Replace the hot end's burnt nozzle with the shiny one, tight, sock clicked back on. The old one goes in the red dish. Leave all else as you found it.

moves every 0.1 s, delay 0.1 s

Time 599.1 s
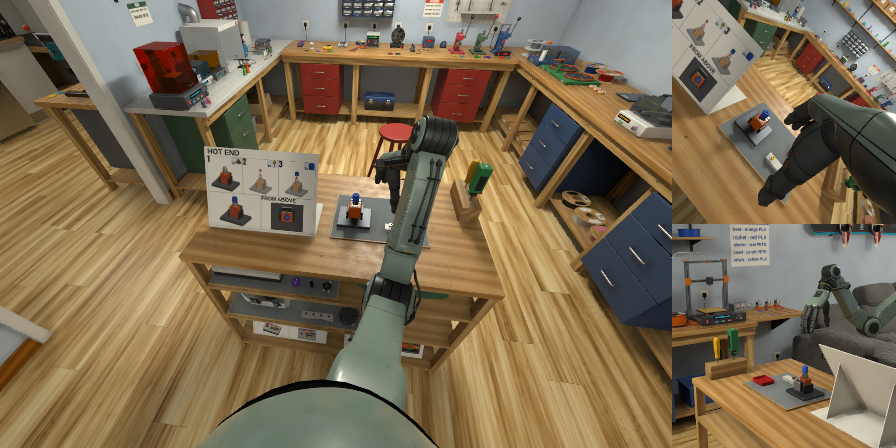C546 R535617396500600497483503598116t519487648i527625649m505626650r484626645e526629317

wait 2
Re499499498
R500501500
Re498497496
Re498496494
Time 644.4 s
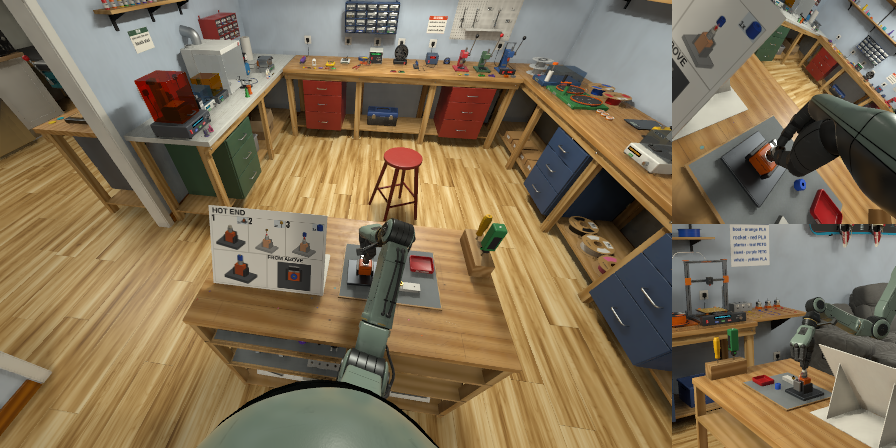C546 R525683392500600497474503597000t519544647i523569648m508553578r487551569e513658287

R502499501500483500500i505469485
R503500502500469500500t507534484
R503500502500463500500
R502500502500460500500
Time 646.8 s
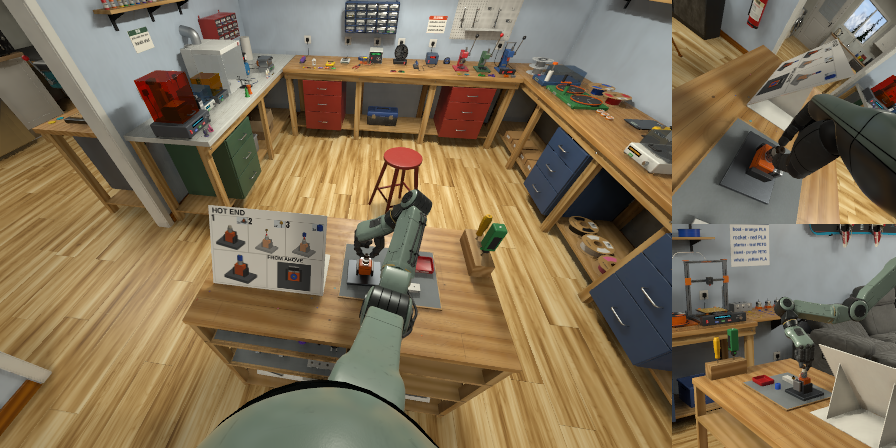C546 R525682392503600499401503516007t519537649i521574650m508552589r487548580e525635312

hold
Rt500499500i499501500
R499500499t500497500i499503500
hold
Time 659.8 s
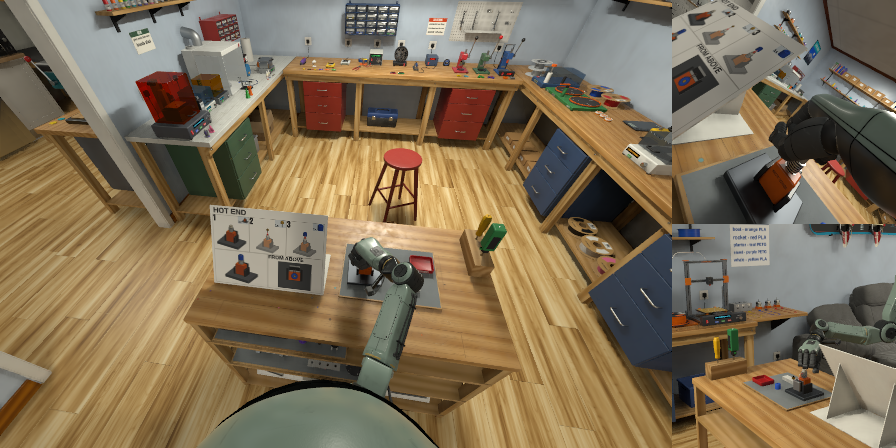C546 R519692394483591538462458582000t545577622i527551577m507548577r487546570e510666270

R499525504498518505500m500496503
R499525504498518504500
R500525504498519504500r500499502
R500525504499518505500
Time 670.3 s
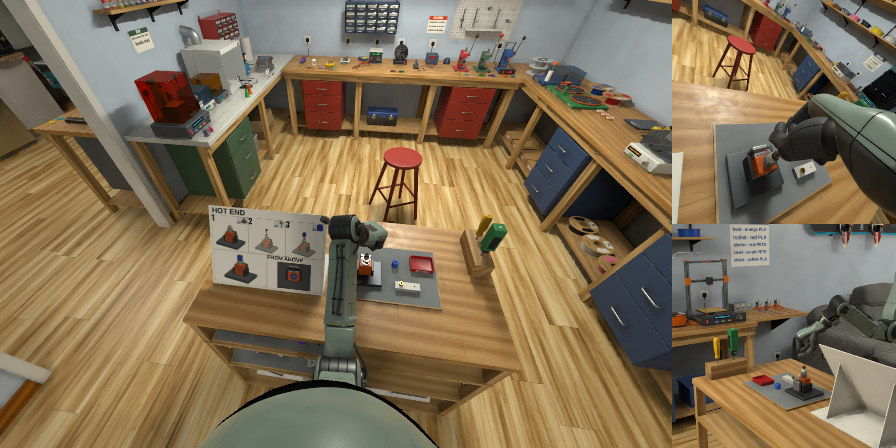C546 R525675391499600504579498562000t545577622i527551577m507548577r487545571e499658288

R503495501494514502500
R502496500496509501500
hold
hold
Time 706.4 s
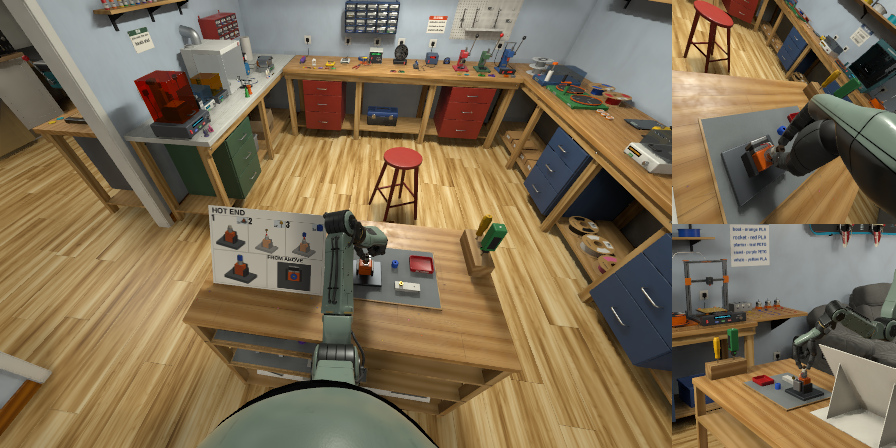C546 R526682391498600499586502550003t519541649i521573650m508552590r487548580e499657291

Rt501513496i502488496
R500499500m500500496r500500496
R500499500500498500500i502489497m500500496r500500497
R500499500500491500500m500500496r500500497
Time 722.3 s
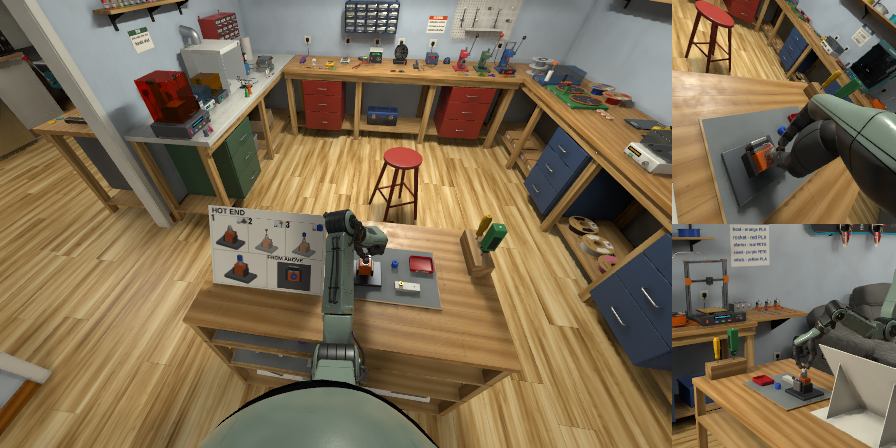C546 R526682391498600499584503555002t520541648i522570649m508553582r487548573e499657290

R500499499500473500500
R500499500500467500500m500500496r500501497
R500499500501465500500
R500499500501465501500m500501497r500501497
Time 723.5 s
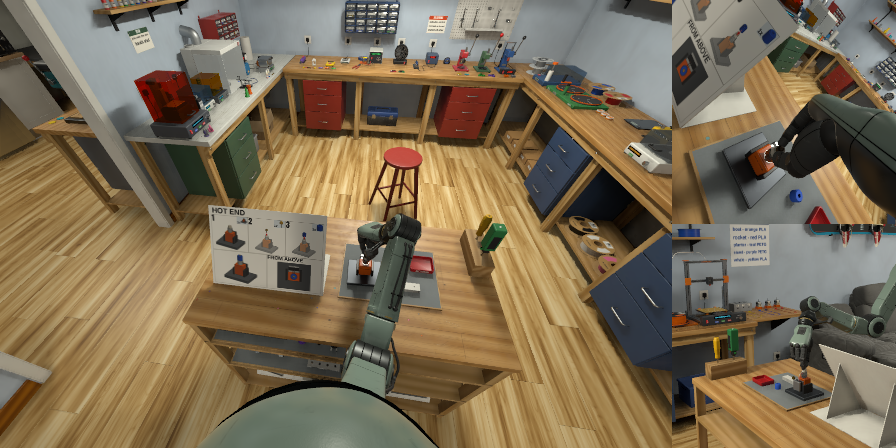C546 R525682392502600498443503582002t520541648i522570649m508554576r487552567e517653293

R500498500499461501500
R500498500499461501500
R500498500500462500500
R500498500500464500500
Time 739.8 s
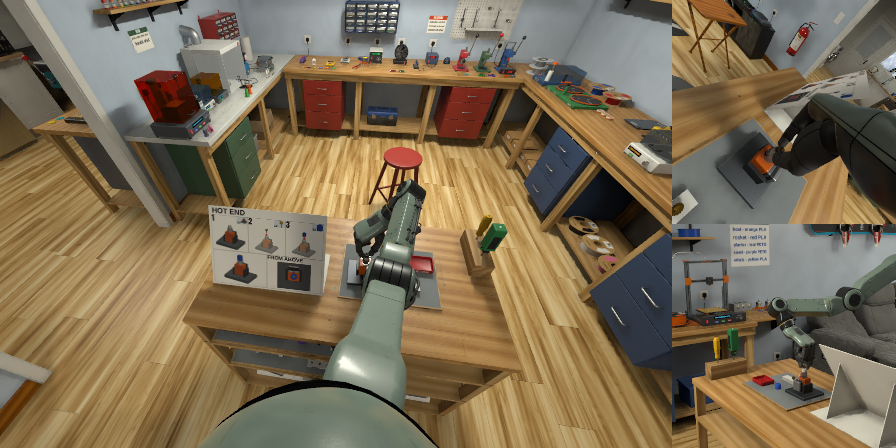C546 R524682392503600500403503477003t520541649i521571650m508553577r487551568e526619324

R500496500500489500500t501510497i501489497r499500500
R499497500500493500500t501512496i502488496m500501498r500501499
Rt501511497r500501498
R500498500t501510497i502490497m500501498
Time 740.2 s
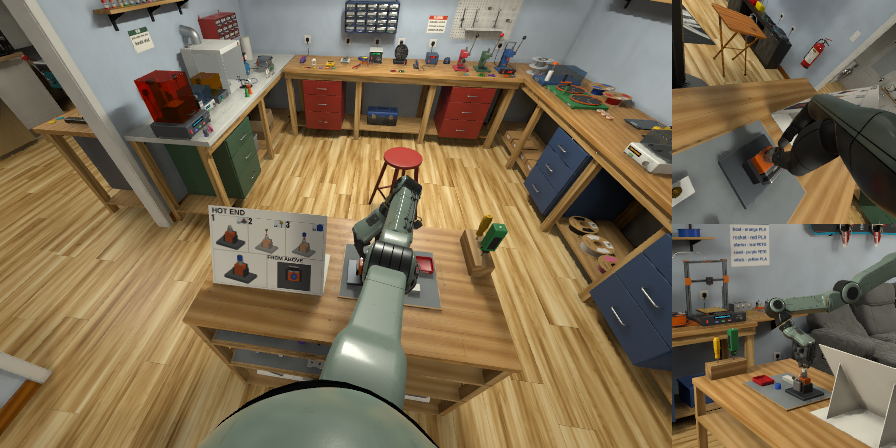C546 R524681391502600500407502464002t521541648i521570650m508553578r486551569e525613327

hold
Rt500508498i501493498
R500500500t500503499i500497499
R500502500500501500500t500499500i499500500m500500501
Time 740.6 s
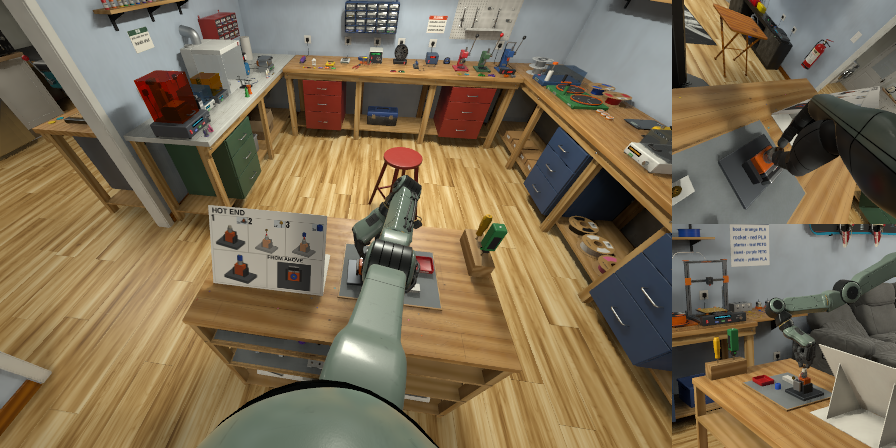C546 R524681392502600500407502464003t521541649i522570650m508554576r486551568e526613327

R500502500501509500500i500501500
R500502500500518500500t500499500
R500502500500524500500t500499500i500501499
R500501500500527500500t500497500i500503499
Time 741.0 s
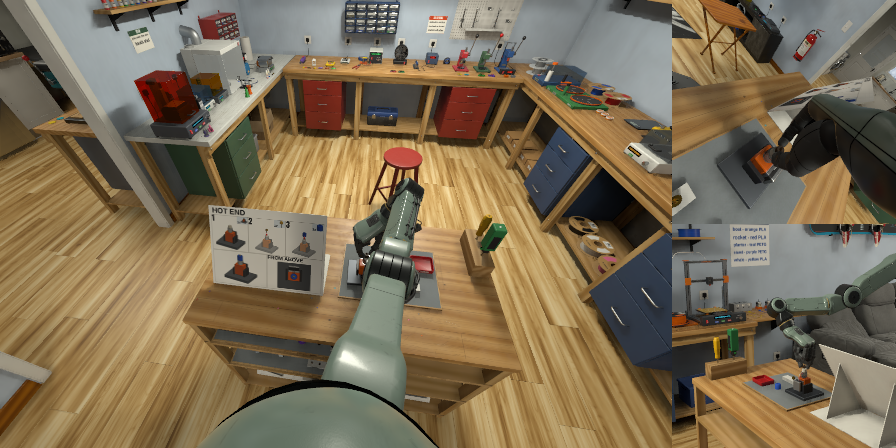C546 R524681392503600500402503482005t521539649i522572650m508554577r486551568e526624320

R500501499500528500500t500493500i499508500m500500502r500499504
R500501499500530500500t499492500i499509500r500498507
R500501499500534500500m500497506r500497508
R500501499501537501500i499503500m500499505r500499506
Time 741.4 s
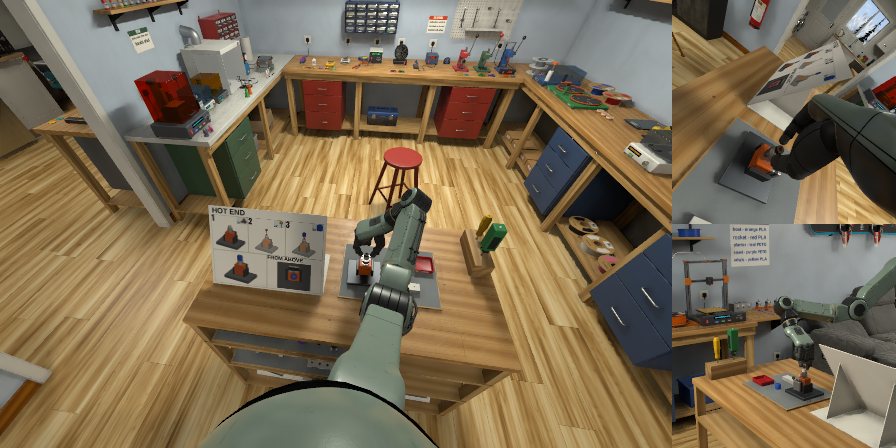C546 R525682392503600498404504527016t520533649i521580650m508554579r487550573e524639308

R500501499501538501500m500500503r500499505
R500501499500539500500t499499500m500499504
R500501500500540500500m500499505
R499501500501539500500r500500501
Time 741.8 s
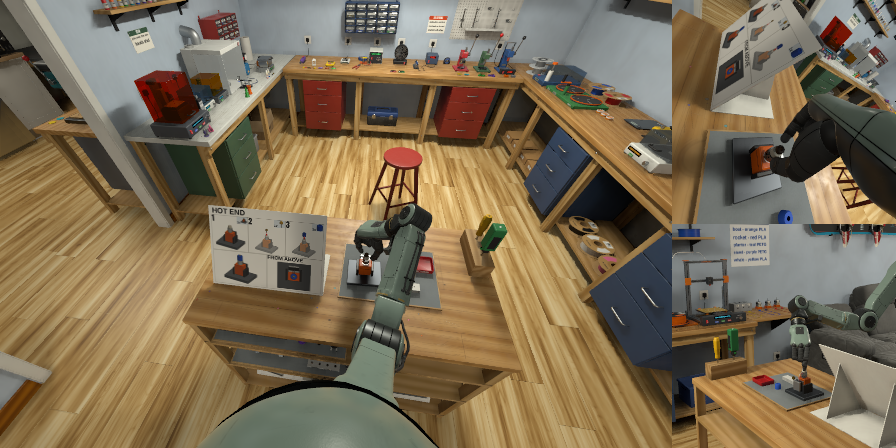C546 R525682392501600497436503577018t520531649i520582650m508552585r487548579e518652294

R500501499500538499500
R500500499500537499500m499501502
R500500500500536499500
R499501500500535499500
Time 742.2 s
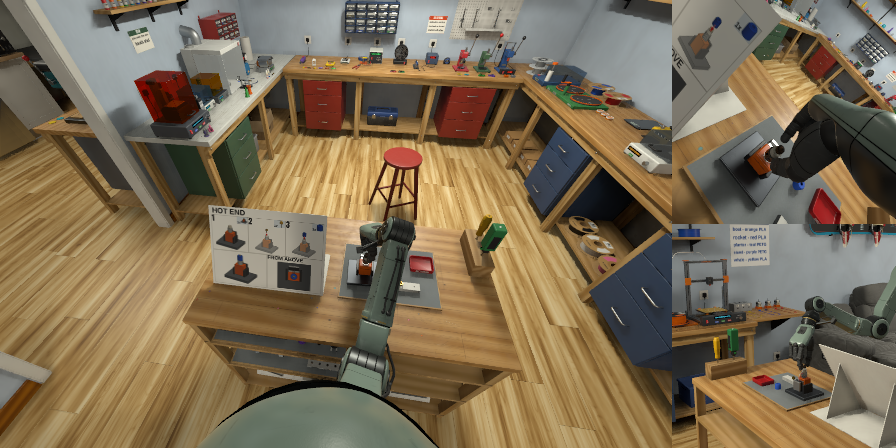C546 R526682392499600497489503599018t519530649i520582650m508552589r487548580e510659286

R499501500500536499500
R499501500500536499500
R499501500500536499500
R500500500500536499500
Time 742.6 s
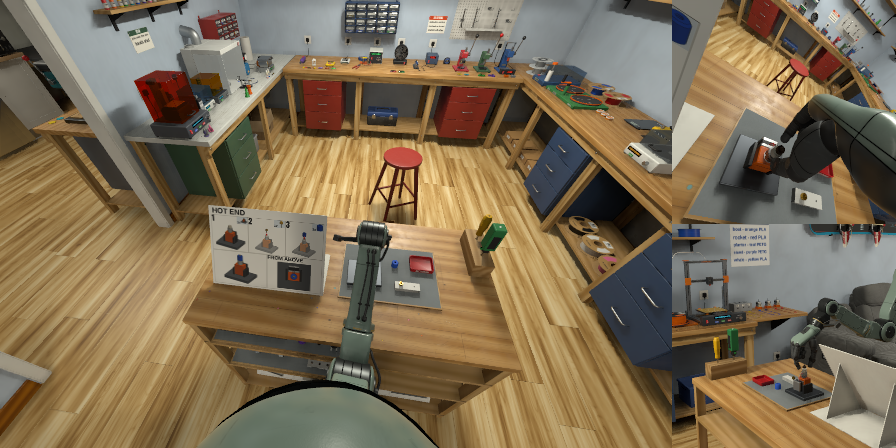C546 R526682392497600498543503590018t519530649i520582650m508552589r487548580e504660284

R500500500499536499500t500501500i500499500
R499501500499532499500
R499500500499526499500t500505499i500495499m500500499r500500499
R499500500499515499500t500502500i500498500m500500501r500500501
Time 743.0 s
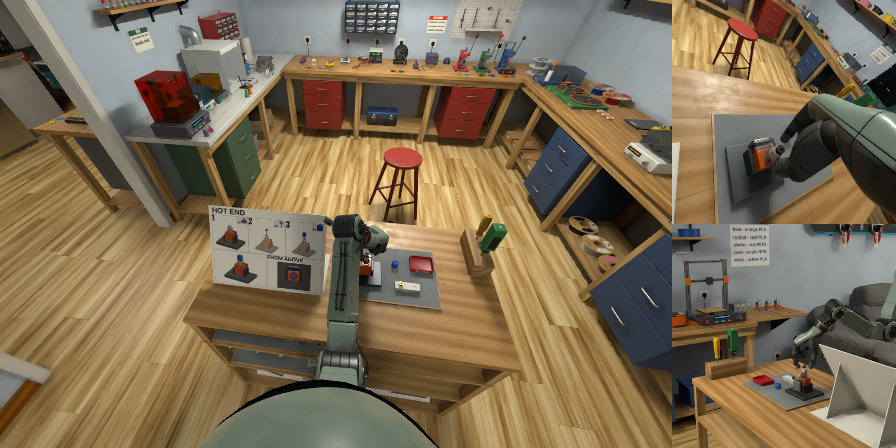C546 R526682391497600500582503557017t520531649i520582650m508552589r487548580e499657290

Rt500502500i500498500m500501500r500500499
R500500499t501506499i501494499m500501498r500500498
Rt500500501i500499500m500501501r501500500
Rt500503499i500497499m501500500r500501500
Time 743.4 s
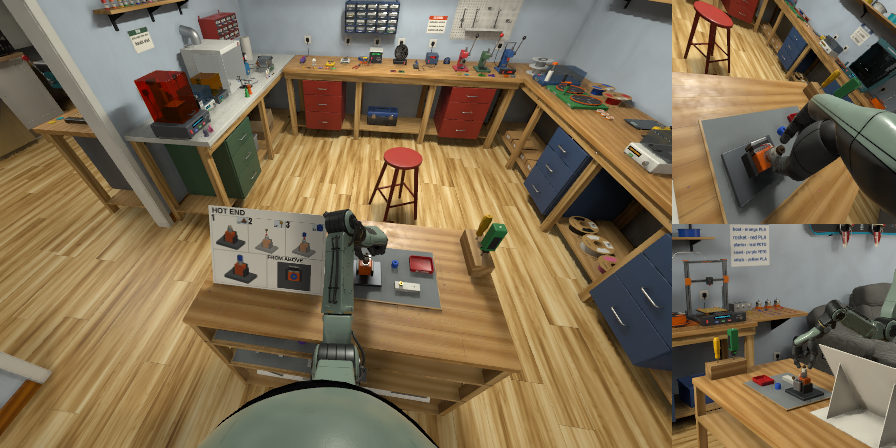C546 R526682391497600499586503550010t520536648i521577649m508553588r487548578e499657291

Rt499499501i499501501m500500502r500500502
Rt500504500i500497501
Ri500498501
Rt500505500i501495500
Rt500501499
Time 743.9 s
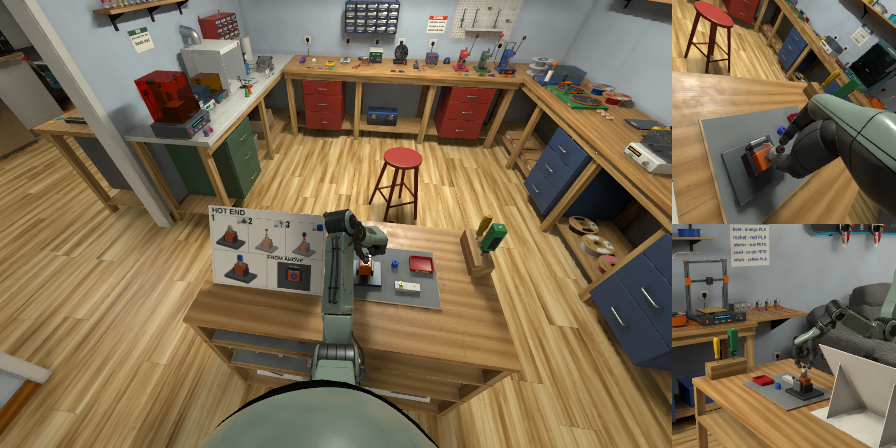C546 R526682391497600499586503550007t520539649i521575650m508553590r487548580e499657291

Rt500505498i501493498m500500498r500500498
Rt500501500i500498500m500499500r500500499
Rt500502500i500497499
R500500500t500506499i501493498m500500498r500500498
Rt501511497i502488496m500500496r500500496
hold
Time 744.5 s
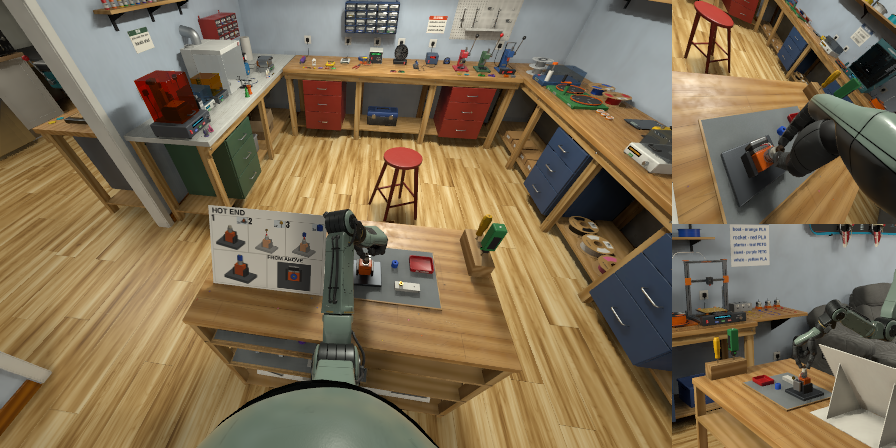C546 R526682391498600499586503550002t520541648i521571650m508552588r487548578e499657291

Rt501511497m500500496r500500497
R500500500500493500500i502489497m500500496r500500497
R500500500500483500500m500500496r500500497
R500499500500474500500m500500496r500501497
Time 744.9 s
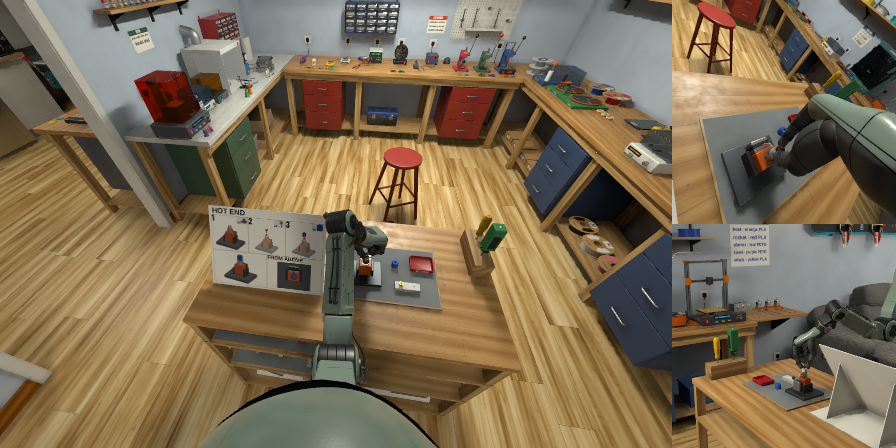C546 R526682391498600499582503557000t520542648i522570650m508552583r487548574e500658289

R500500500500467500500m500500496r500501497
R500500500500464500500
R500500500500464501500t501509497m500500497r500501497
R500500500501464501500i501490496m500501497
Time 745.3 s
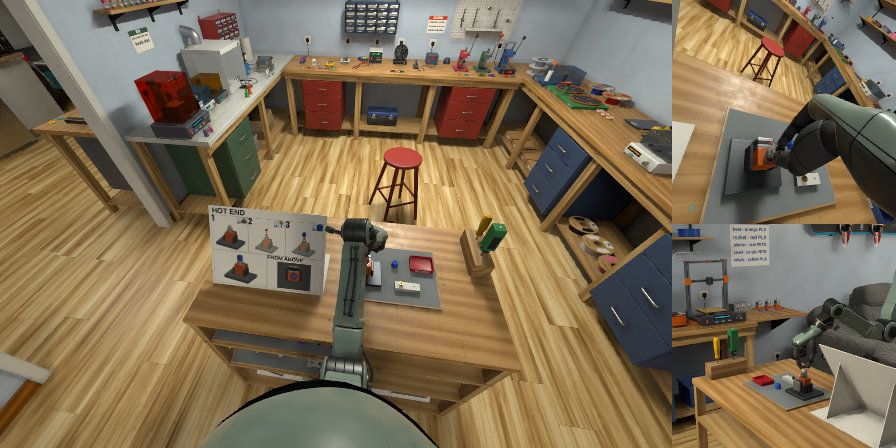C546 R526682392499600497544503590000t520542648i522571650m508552579r487549570e505660284

R500500500501465501500i501490497r500501498
R500500500500465501500r500502499
R500499501500464501500t502510497i502489496m500501499
R500499501500464501500
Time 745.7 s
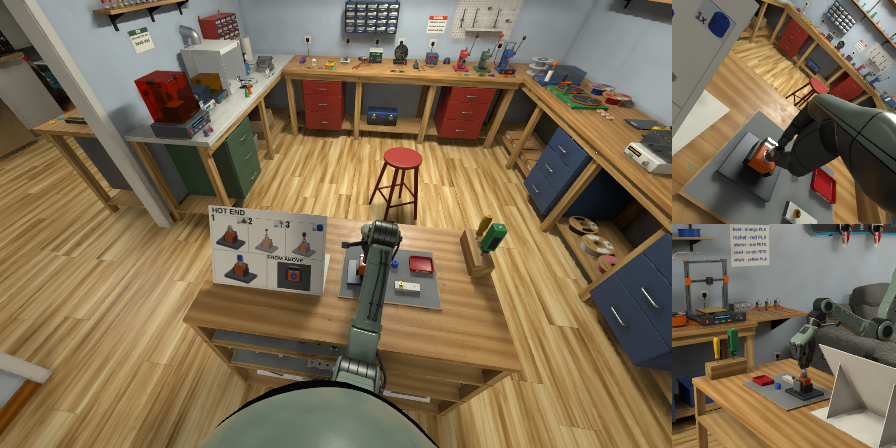C546 R525682392501600497490503599001t519542648i522571650m508554576r487551568e512658287

R500499500500463501500
R500499500500463501500
R500500500500462500500
R500499500500461500500
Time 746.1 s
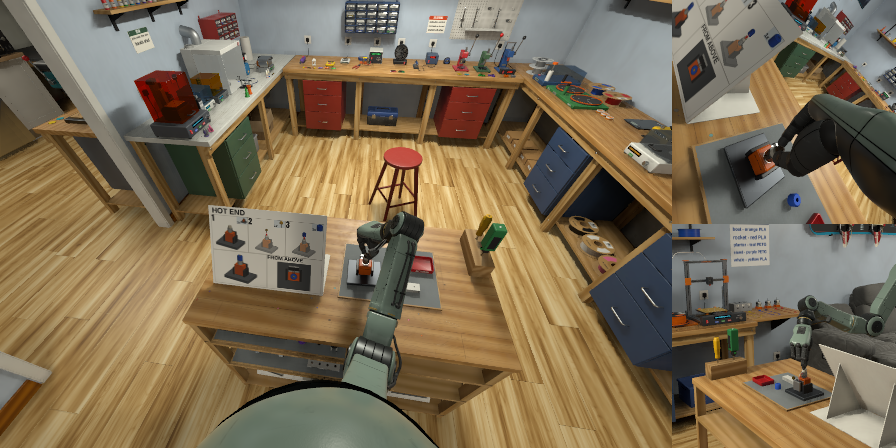C546 R525682392502600498437503578002t519542648i522570650m508554575r487552568e519651296

R500499500499461501500
R500499500499462501500
R500499500500464500500
R500499500500466500500
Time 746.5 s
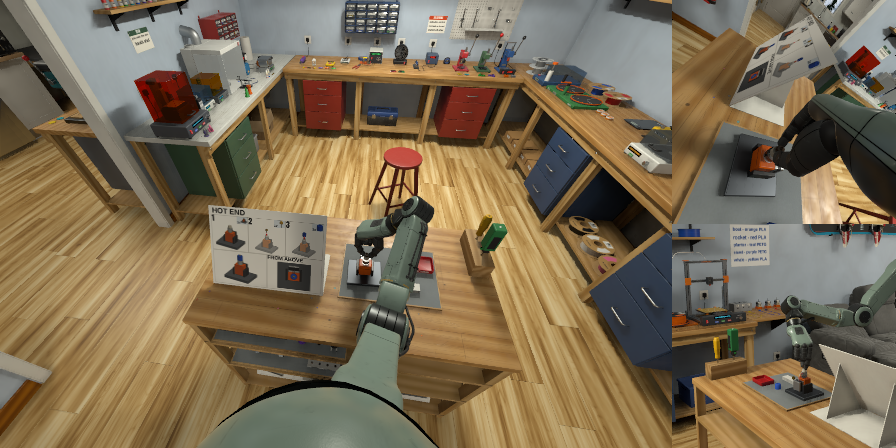C546 R525682392502600499404502529002t520542648i522570650m508554575r487552568e525637310

R499499500500469500500
R499498500500475500500
R500498499500483499500
R500499499500492499500
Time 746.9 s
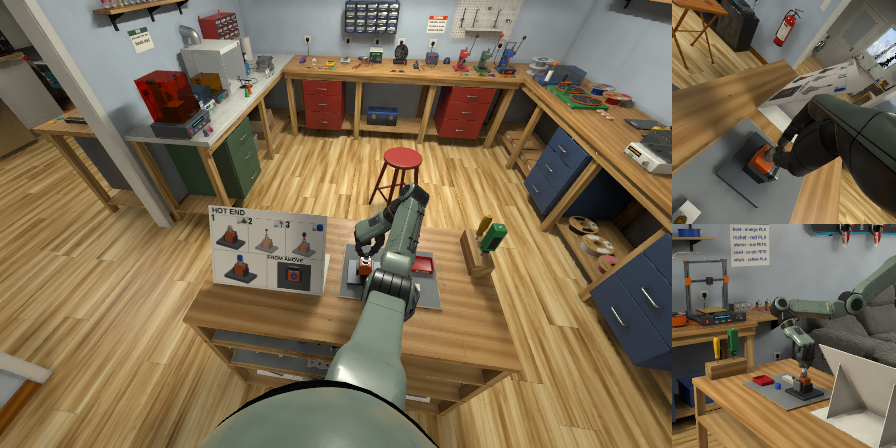C546 R524681392502600501401502486002t520542648i522570649m508554575r487552568e526624320

hold
hold
R500499500
R500498500
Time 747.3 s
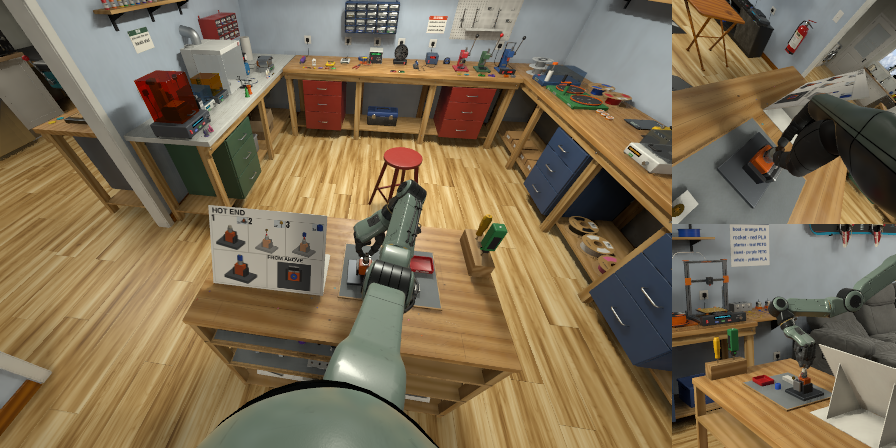C546 R524681392503600501402503482002t520542648i522570649m508554575r487552568e526623321

R500497500t503511497i501490497
R500497500
R500497500
R500498500
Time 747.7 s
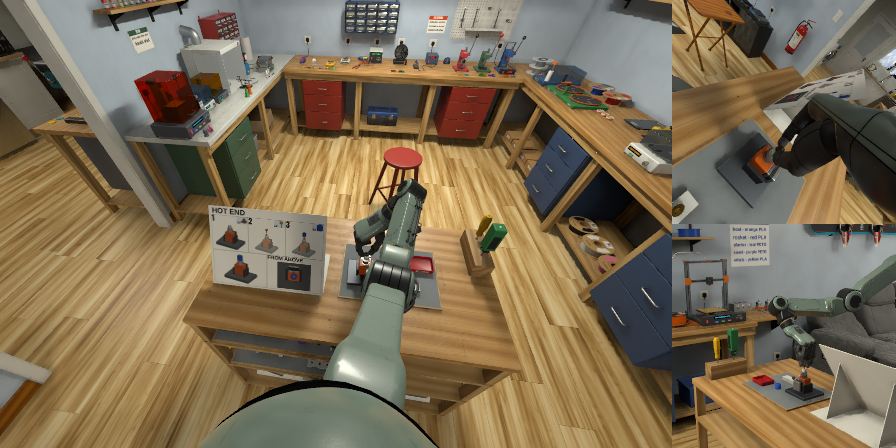C546 R524680392503600501402503482002t521542648i522571650m508554575r487552568e526623321

R500499500
hold
hold
R500496500
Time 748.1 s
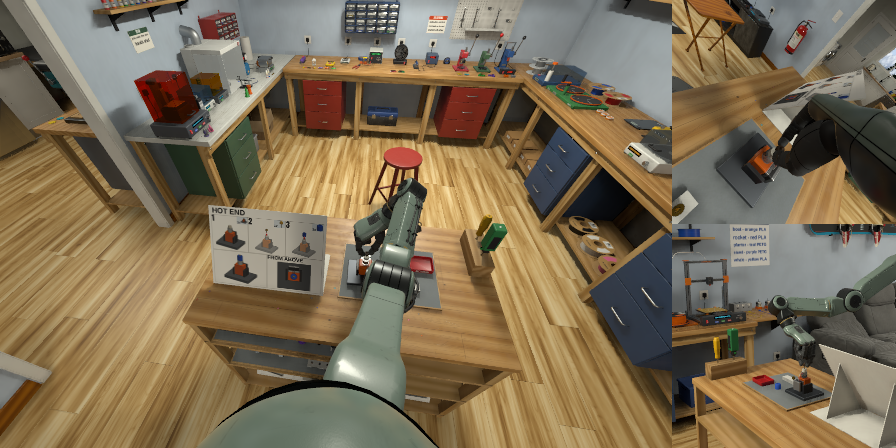C546 R524680392503600501402503482002t521542648i522571650m508554575r487552568e526623321

R500493500
R500492500
R500492500
R500492500t500510497
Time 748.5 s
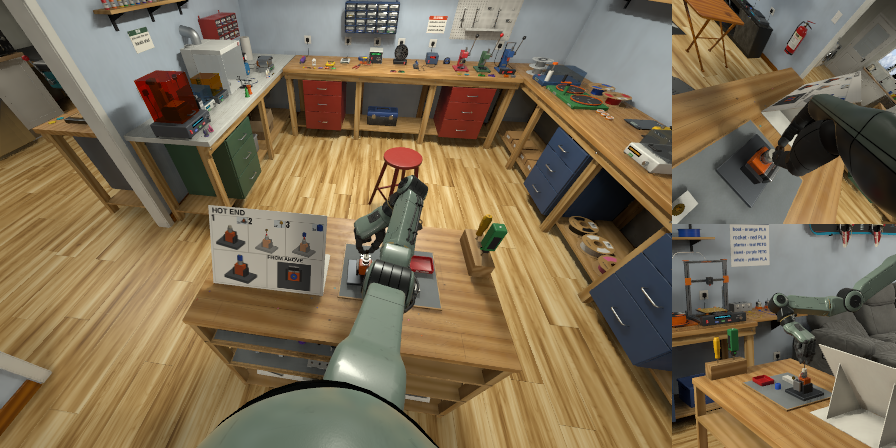C546 R524676392503600501402503482002t521542648i522571650m508554575r487552568e526623321

R500492500499501500500
R504494500499504500500
R509496501500508500500
R515498502500513501500
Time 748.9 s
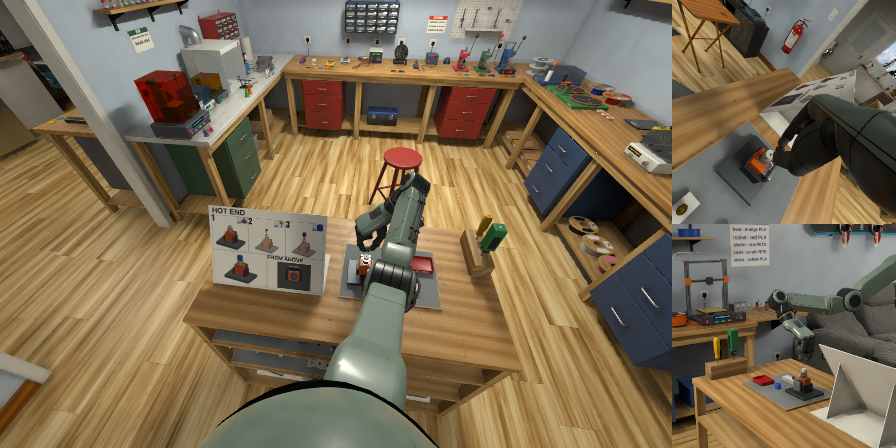C546 R527674392503600500401503489002t520543648i522571650m508554575r487552568e527623320

R518498503500517501500
R520498503500519500500
R519499503500519500500
R519500503501519500500
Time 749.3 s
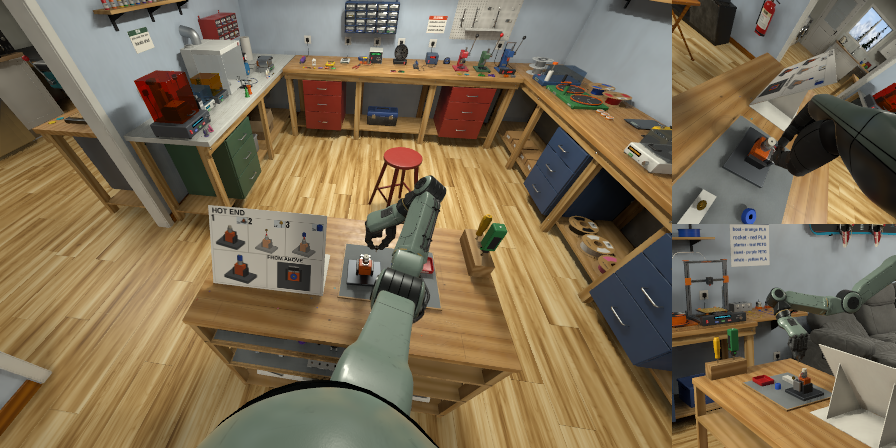C546 R535673394502600499401502517002t520543648i522571650m508554575r487552568e532627316

R519502503501519499500
R521503503500518499500
R520504503500518500500
R520505504501519500500
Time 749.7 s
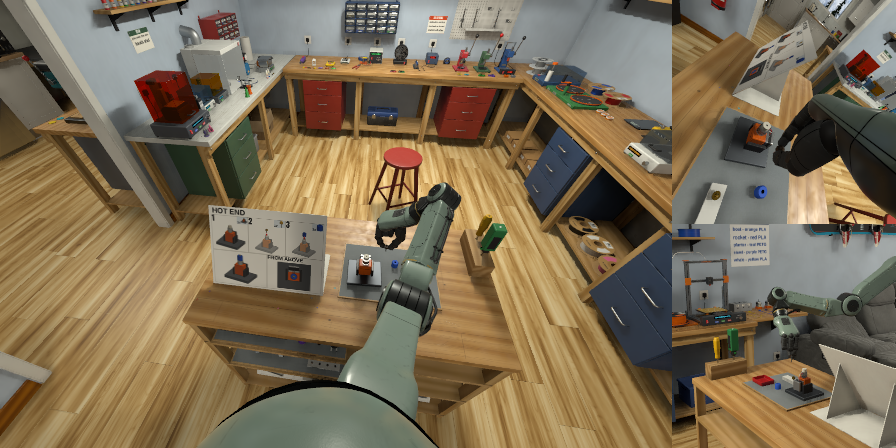C546 R544674395502600498410503544002t520543648i522571650m508554575r487552568e535631311

R520506503501519500500
R520506502500519500500
R519507503500518499500
R519508503500518499500
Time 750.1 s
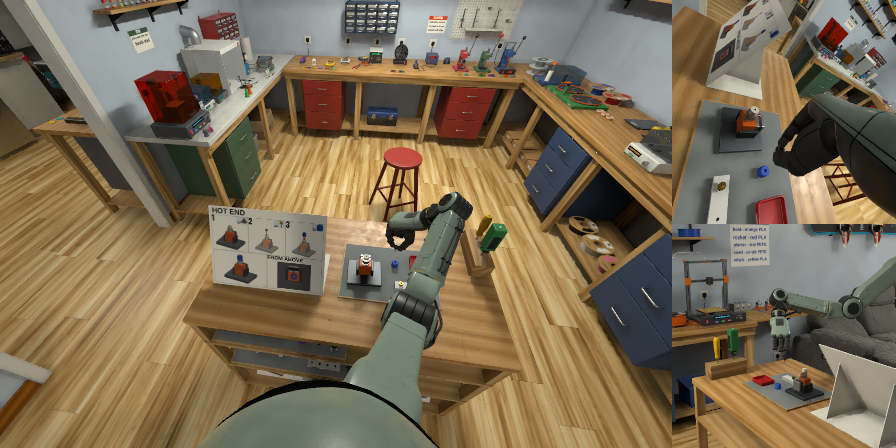C546 R553677397501600497427503568002t520543648i522571650m508554575r487552568e536635307

R519508503501519500500
R519508503501519499500
R518510502500519499500
R517509503500518499500
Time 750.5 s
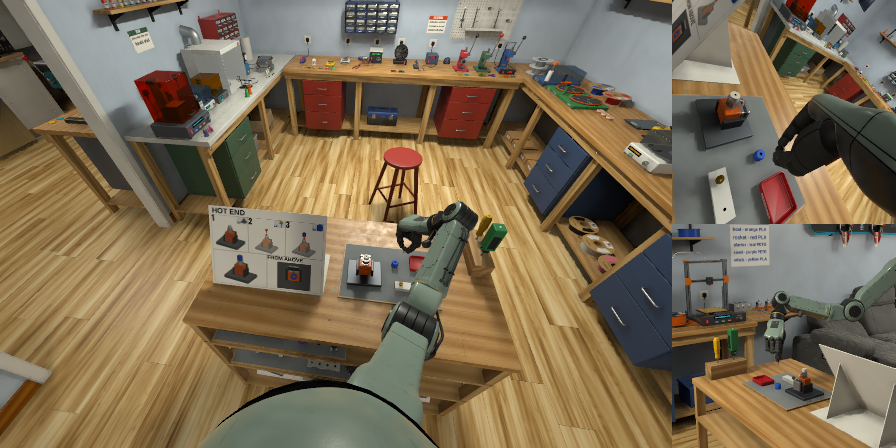C546 R562681399501600497451503587002t520543648i522571650m508554575r487552568e537639303

R517510503501518500500
R516511503501519500500
R515510502500519499500
R513510502500518499500
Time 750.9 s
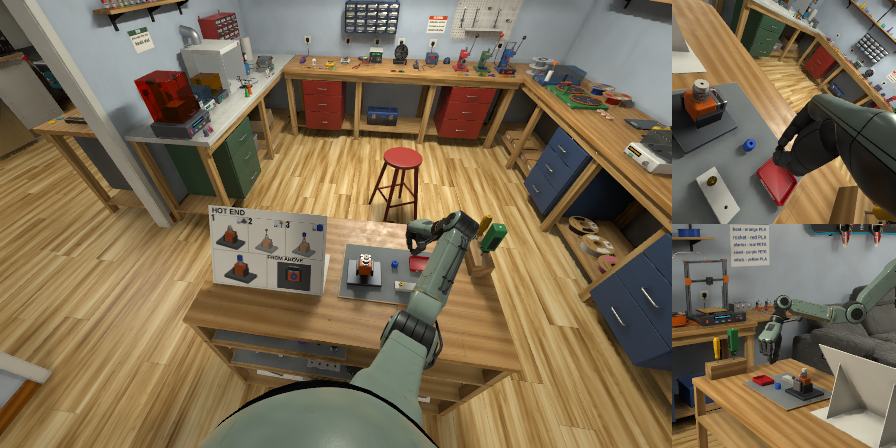C546 R570685400500600497478503597002t520543648i522571650m508554575r487552568e536642300

R513512502500518499500
R512514503500519499500
R511515502500519499500
R511517502500519499500
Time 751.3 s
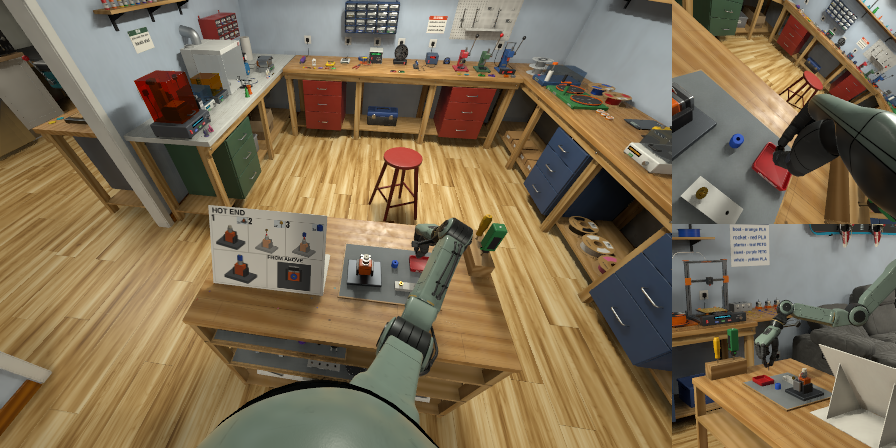C546 R576691401499600497506503600002t520543648i522571650m508554575r487552568e533644298

R512517502500519499500
R511518501500518499500
R510518501500518499500
R507515501500515499500
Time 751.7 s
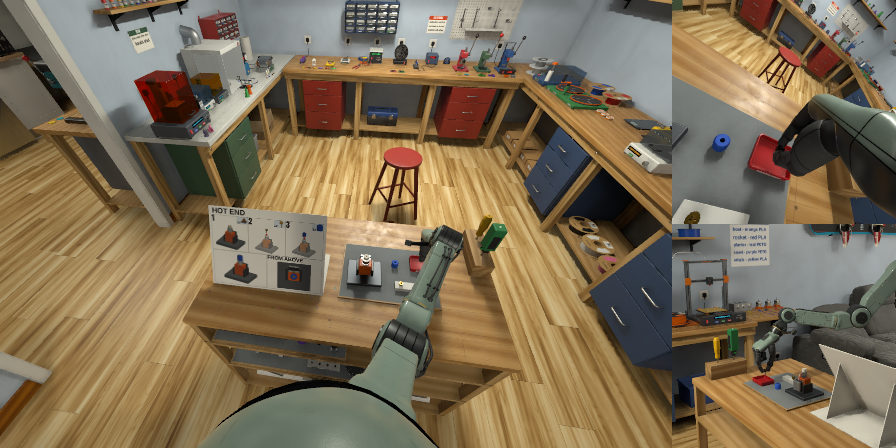C546 R581699401498600497535503594002t520543648i522571650m508554575r487552568e531646297

R504510501500510499500
R502506501500505499500
hold
hold
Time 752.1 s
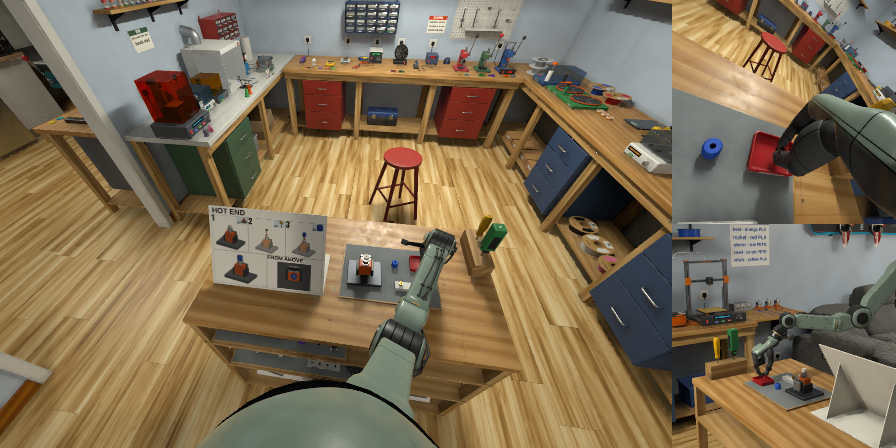C546 R583702402498600497544503590002t520543648i522571650m508554575r487552568e531646298

hold
R499503500
R499506500
R500506499
R500505499
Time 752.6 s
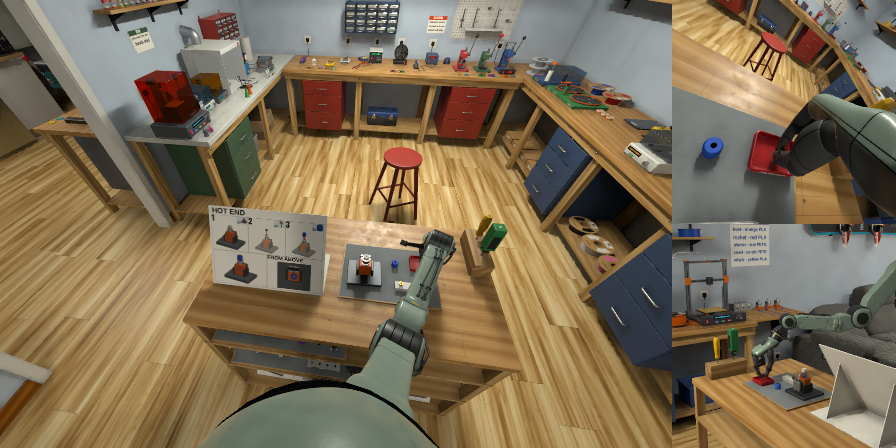C546 R582704402499600497544503590002t520543648i522571650m508554575r487552568e530646298

R500505500
R500504500
hold
Rt500508498i501492498
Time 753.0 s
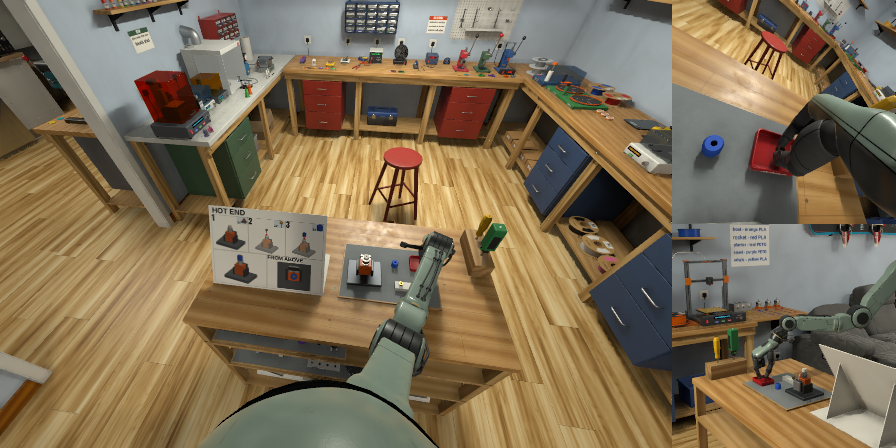C546 R583705402499600498543503590001t520543648i522571650m508554575r487552568e531646298

Rt500503499i500497499
Rt500499500i500501500
hold
Rt500499500i500501500
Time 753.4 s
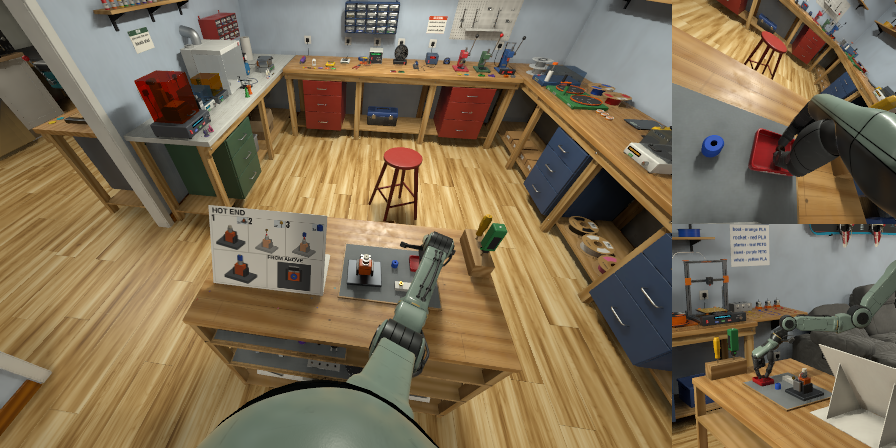C546 R582705402499600498543503590003t520541648i521572650m508554575r487552568e531646298

Ri500501500
Rt501497500i500503500
Rt501496500i500504500
Rt500496500m500500501r500499501
